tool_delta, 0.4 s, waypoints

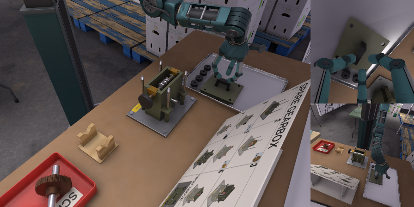R 272 490 646, 0 100 0, -58 0 -82, 30, tips 0 -24 152, 20 11 152, -20 12 152. Base. Camera 571, 1 70 71, 100 -1 0

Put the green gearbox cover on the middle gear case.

R497498536500500499501t500499500i500500500m500500500 B500500500
